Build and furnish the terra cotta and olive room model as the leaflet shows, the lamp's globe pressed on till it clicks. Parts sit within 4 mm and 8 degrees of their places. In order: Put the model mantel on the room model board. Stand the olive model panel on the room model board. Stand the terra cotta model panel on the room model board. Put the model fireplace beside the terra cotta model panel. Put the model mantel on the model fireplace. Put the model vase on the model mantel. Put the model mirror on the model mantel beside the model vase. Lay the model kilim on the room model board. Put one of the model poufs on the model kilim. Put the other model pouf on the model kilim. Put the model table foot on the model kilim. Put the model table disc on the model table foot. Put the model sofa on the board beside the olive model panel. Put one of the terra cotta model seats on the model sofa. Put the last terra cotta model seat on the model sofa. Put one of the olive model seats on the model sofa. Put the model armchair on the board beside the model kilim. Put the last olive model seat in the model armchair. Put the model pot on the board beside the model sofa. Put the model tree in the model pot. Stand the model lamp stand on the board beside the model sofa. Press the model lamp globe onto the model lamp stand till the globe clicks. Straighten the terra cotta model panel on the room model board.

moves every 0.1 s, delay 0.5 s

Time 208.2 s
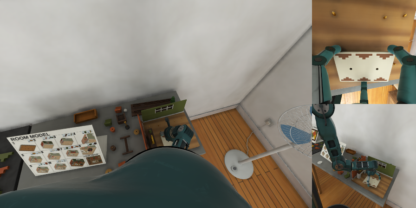C556 R528719329513597520597492476132t500428653i563536652m433539652e508648256

R500500500
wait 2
R500500500499500500500
R500497500497500502500
R500495500495500503500
R501493499493501505500
R501492499492501506500
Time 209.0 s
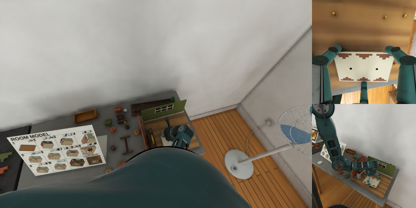C556 R528719329513597520597492476127t500428655i558534654m433539652e508648256

R501492498492500505500
R500492497492500505500
R499490495493501504500
R499488493495500503500
R499487492
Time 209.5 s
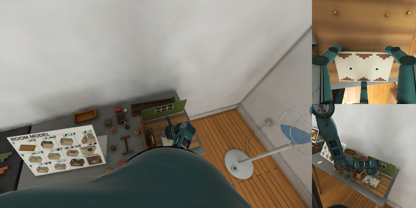C556 R528716329507599510597496476127t500429655i558533654m433539652e511647261

R499488492499500501500
R499492495
hold
R500500500
hold
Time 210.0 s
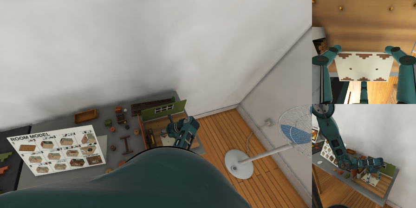C556 R527710325500600500597500476127t500429655i558533654m433539652e512647263

R500501501
R498505507501500500500
R497510513502499500500
R496512515
R497512515501499500500
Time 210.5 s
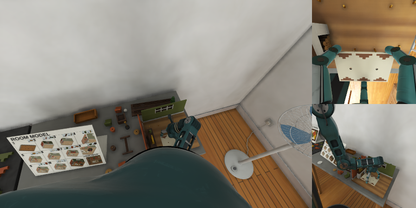C556 R527708324500600500597500476127t500429655i558533654m433539652e512647262

R498511511
R499510506
hold
R500501500
hold
